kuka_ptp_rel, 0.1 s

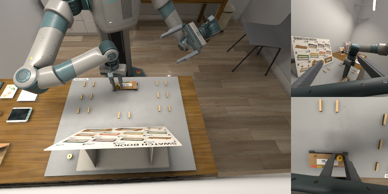R joints 67 41 -76 135 -103 101 121, 426 -169 42, 0 -1 -100, -51 -86 0, 33. L joints 28 26 -1 122 -75 76 -9, 512 100 284, 9 -99 -7, -91 -11 39, 128. Torso joints 657. Base. Camera 925 -255 722, -45 25 -86, 45 89 2

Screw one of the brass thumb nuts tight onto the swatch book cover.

R: PTP_REL {A1 0.63, A2 -0.19, A3 -0.82, A4 -0.33, A5 0.34, A6 -0.27, A7 -11.89}
